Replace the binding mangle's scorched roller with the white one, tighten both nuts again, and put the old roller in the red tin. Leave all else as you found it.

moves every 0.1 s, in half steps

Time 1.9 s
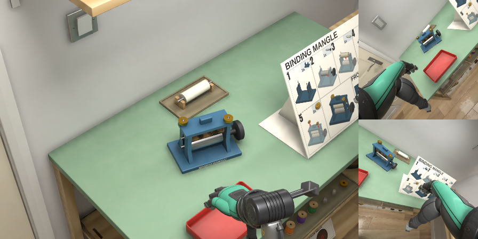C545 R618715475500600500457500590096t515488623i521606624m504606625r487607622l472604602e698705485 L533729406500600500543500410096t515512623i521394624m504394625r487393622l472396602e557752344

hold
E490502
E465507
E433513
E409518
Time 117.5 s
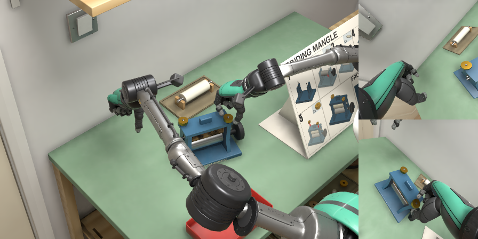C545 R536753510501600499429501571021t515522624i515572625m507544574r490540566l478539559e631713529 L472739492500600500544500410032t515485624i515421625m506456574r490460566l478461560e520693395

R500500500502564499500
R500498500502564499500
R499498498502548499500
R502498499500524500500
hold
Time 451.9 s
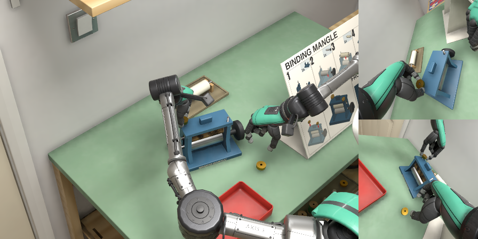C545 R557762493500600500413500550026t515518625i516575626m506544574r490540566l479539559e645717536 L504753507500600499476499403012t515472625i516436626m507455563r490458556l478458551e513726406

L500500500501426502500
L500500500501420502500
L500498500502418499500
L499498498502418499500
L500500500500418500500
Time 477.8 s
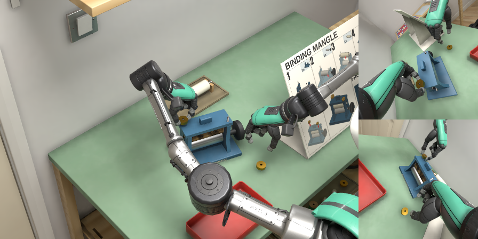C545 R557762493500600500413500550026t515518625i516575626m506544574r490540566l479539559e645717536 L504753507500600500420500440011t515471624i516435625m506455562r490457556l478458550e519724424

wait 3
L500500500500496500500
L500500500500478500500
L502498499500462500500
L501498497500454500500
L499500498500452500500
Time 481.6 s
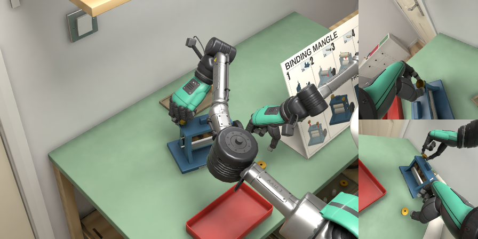C545 R557762493500600500413500550026t515518625i516575626m506544574r490540566l479539559e645717536 L504753507499600501580500560012t515471624i516435625m506455562r490457556l478458550e531711438

hold
L502500499e502492499
L502498499
L501494497
hold
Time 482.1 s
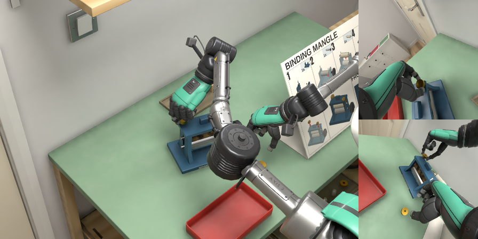C545 R557762493500600500413500550026t515518625i516575626m506544574r490540566l479539559e645717536 L504752507499600501580500560011t515471624i516435625m506455562r490457556l478458550e531709437

Le502490499
L500498500
hold
L500494500
hold
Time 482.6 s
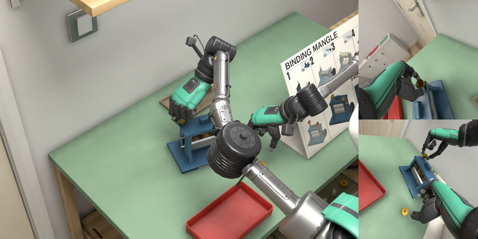C545 R557762493500600500413500550026t515518625i516575626m506544574r490540566l479539559e645718537 L504752507499600501580500560012t515471624i516435625m506455562r490457556l478458550e531708437

hold
hold
hold
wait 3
L500500500
L500502500
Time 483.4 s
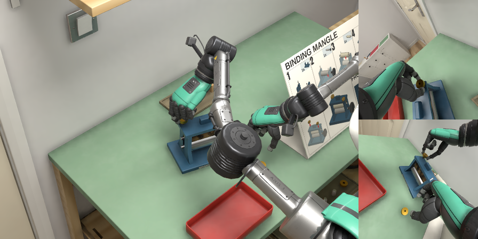C545 R557762493500600500413500550026t515518625i516575626m506544574r490540566l479539559e645718537 L504752507499600501580500560012t515471624i516435625m506455562r490457556l478458550e531708437

L500504500
hold
L500502500
L502502499
L501502497
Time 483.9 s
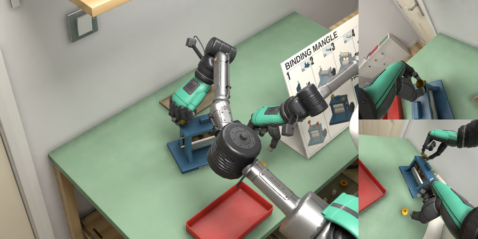C545 R557762493500600500413500550026t515518625i516575626m506544574r490540566l479539559e645718537 L504753507499600501580500560012t515471624i516435625m506455562r490457556l478458550e531708437

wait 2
L500500500t501492498i501507498
Lt500498500i500502500
Lt500501500i500499500
Lt500501500i500499500
Lt500502500i500498500
Lt500502500i500497500
Lt500503500
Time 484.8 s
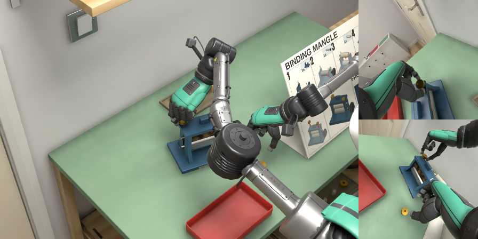C545 R557762493500600500413500550026t515518625i516575626m506544574r490540566l479539559e645718537 L504753507499600501580500560017t515475624i516432625m506455562r490457556l478458550e531709437

Lm500501503r500501502l500501501
Li500499500m500501506r500503503l501502505
Lr500502506l500501504
Lm500500506r500501504l501502504
Lm500500506l500501504
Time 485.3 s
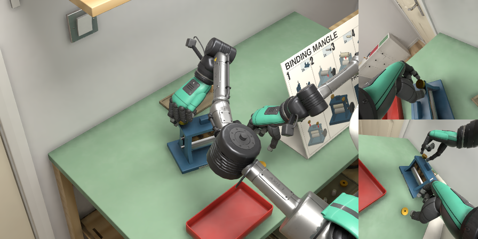C545 R557762493500600500413500550026t515518625i516575626m506544574r490540566l479539559e645718537 L504753507499600501580500560019t515476624i516430625m506456570r490460561l479461556e531709437

Lm500500505r500500502l500501504
Li499500500m500500502r500500502
Lm500500501r500500502
Lm500500501r500500502l501500501
Lr500500502
Lr500500502
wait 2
Lt500496500i500504500
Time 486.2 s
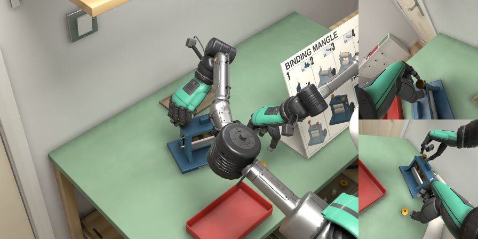C545 R557762493500600500413500550026t515518625i516575626m506544574r490540566l479539559e645718537 L504753507499600501580500560018t515476624i515430625m506457574r490460566l479461560e531709437

Lt500495500i500506500
hold
Lt500496500i500506500
Lt500498499i500503499
Lt500494499i501507498m500500499r500500499l500500499
Lt501490497i502511496m500500497r500500497l500500497
Lt501489497i502512496
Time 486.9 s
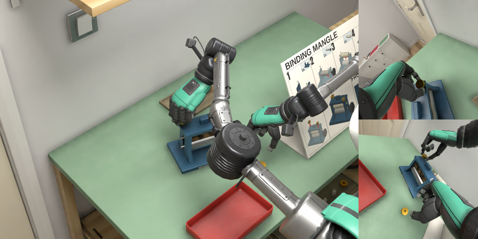C545 R557762493500600500413500550026t515518625i516575626m506544574r490540566l479539559e645718537 L504753507499600501580500560011t515472624i515436625m506456572r490460564l479461558e531709437

Lt501489497i502512497m500500497r500500497l501500497
Lm500500497r500500497l501499497
Lm500500497
Lm500500497r500500497l500500498
Lm500500497l500500498
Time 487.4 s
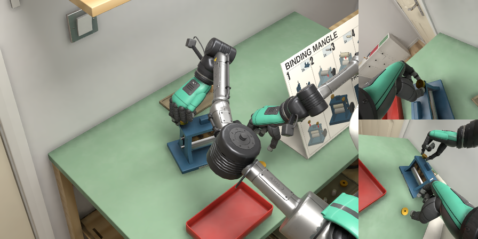C545 R557762493500600500413500550026t515518625i516575626m506544574r490540566l479539559e645718537 L504753507499600501580500560011t515472624i516436625m506456568r490460560l479460554e531709437

Lm500500497r500499497l500500498
hold
Lm500500497l500499499
Lm500499498r499499499l500499499
hold
hold
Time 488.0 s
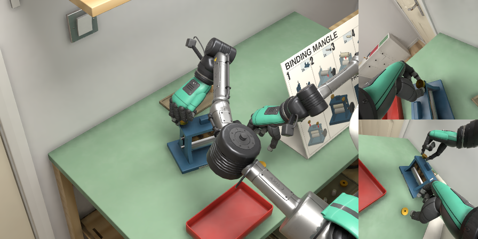C545 R557762493500600500413500550026t515518625i516575626m506544574r490540566l479539559e645718537 L504753507499600501580500560012t515472624i516436625m507455563r490458556l478459551e531709437

Lm500499499r500499499l500499499
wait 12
Lt501493498i501508498
Lt500498500i500502500
Lt500501500i500499500
Lt500501500i500499500
Lt500502500i500498500
Lt500503500i500498500
Li500497500
Lt500501500m500501503r500501502l500501502
Lm500501506r500501504l500501503
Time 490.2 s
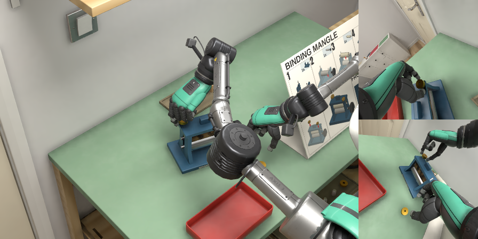C545 R557762493500600500413500550026t515518625i516575626m506544574r490540566l479539559e645718537 L504753507499600501580500560018t515476624i515431626m507455563r490458556l478458551e531709437

Lr500503505l501503504
Lm500500506r500501506l501501505
Lm500499504
Lm500500502r500499503l500500503
Lm500500502r500500502
Lr500500502l500500502
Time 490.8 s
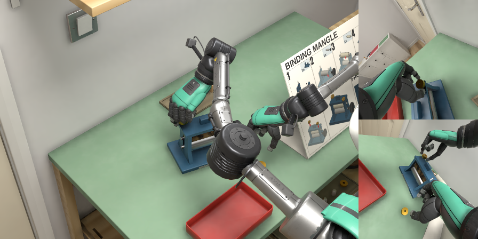C545 R557762493500600500413500550026t515518625i516575626m506544574r490540566l479539559e645718537 L504753507499600501580500560018t515476624i515430626m507456572r490460565l479461558e531709437

hold
Lm500500502r500500501l500500501
hold
Lm500501501
hold
L500500500500506500500
L500500500500528500500
L499498498500546500500
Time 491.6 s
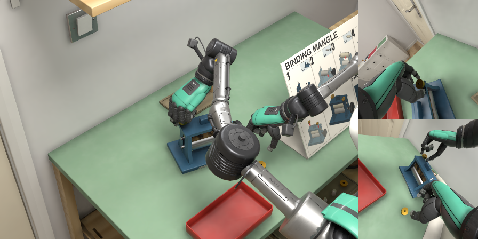C545 R557762493500600500413500550026t515518625i516575626m506544574r490540566l479539559e645718537 L504753507499600501585500553018t515476624i515430626m507457574r490460566l478461559e530708435

L501498497500554500500
L502498499500558500500
L502498499500562500500
L502498499500564500500
L500500500500564500500
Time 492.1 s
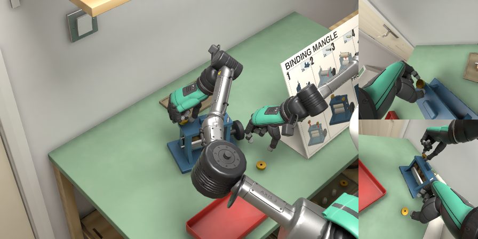C545 R557762493500600500413500550026t515518625i516575626m506544574r490540566l479539559e645718537 L504753507499600500600501502018t515476624i515430626m507457574r490460566l478461559e521707422

L500500500500562500500
L500500500500562500500
L500498500500564500500
L501500497500564500500
L501500497502562499500
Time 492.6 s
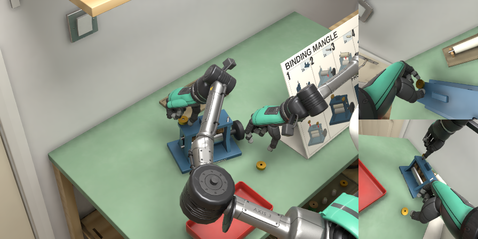C545 R557762493500600500413500550026t515518625i516575626m506544574r490540566l479539559e645718537 L504753507499600500584501446018t515476624i515430626m507457574r490460566l478461559e516711408

L499500498502562499500
L498498501500564500500
L500500500500564500500
L500500500500562500500
L499498498500562500500
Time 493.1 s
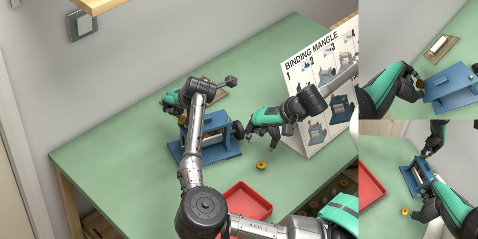C545 R557762493500600500413500550026t515518625i516575626m506544574r490540566l479539559e645718537 L504753507499600500542501409018t515476624i515430626m507457574r490460566l478461559e513717400

L499498498500564500500
L500500500500564500500
L500500500500564500500
L500500500500564500500
L500500500500564500500
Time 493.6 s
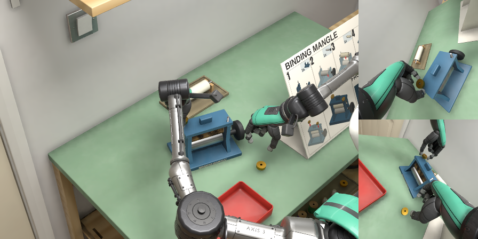C545 R557762493500600500413500550026t515518625i516575626m506544574r490540566l479539559e645718537 L504753507499600501485500401018t515476624i515430626m507457574r490460566l478461559e512722403

L500500500500562500500
L500500500500562500500
L502500499500558500500
L502500499498552501500
L500498500499548503500
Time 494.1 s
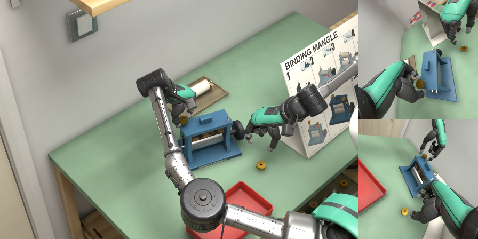C545 R557762493500600500413500550026t515518625i516575626m506544574r490540566l479539559e645718537 L504753507500600501437500423018t515476624i515430626m507457574r490460566l478461559e515725415

L500498500500546500500
L502500499500534500500
L502500499
hold
hold
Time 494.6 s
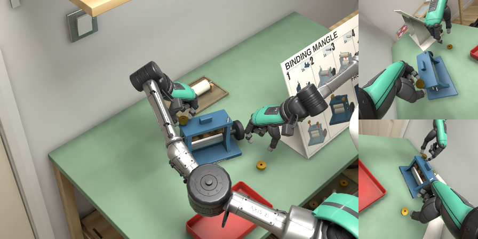C545 R557762493500600500413500550026t515518625i516575626m506544574r490540566l479539559e645718537 L504753507500600501420500440018t515476624i515430626m507457574r490460566l478461559e518724423

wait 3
Lt501497500i500506499
Lt501496500
Lt500496500i500506500
Lt500496500i500499500
Lt500499499i500502499
